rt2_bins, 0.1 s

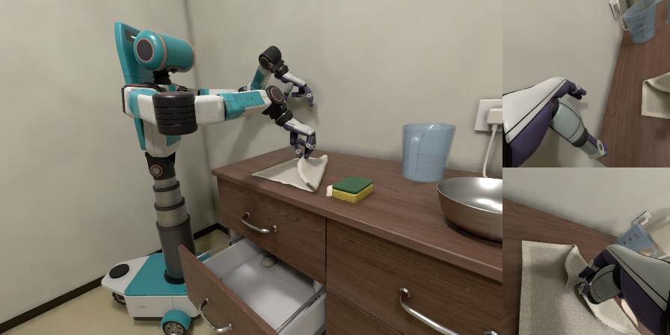R 615 -207 871, 1 0 -100, 100 5 1, 2, tips 15 39 121, 23 57 122, 6 56 123, -8 28 66, -17 31 57. L 624 32 1024, 0 0 -100, -100 0 0, 93, tips 15 10 122, 23 -103 119, 6 -105 123, -9 -31 78, -18 -32 70. Camera 514 -1040 1097, -10 95 -30, 99 8 -8

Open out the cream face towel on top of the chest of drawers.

0 139 125 138 128 125 119 255 128 128 128 128 128 128 128 128 128 128 128 128 128 128 128 128 128 128 128 128 128 0 128 128 128 128 128 128 128 128 128 128 128 128 128 128 128
